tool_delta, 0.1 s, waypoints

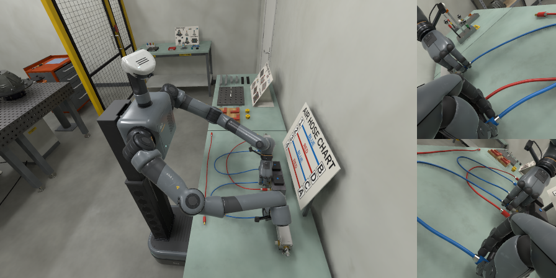R 211 951 524, -2 100 0, 6 0 100, 7, tips 17 35 123, 25 59 125, 6 58 124, -14 42 56. L 232 951 734, 0 100 -1, 16 0 99, 6, tips 17 -34 123, 24 -58 124, 6 -56 125, -14 -43 56. Base. Camera 1012, -5 64 77, 100 8 0

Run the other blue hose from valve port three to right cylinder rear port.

R490499500500499500493t506536481i498479490m500483491r500499501 L490502502500499499494t506461480i498521490m500519489r500501500 B500500500
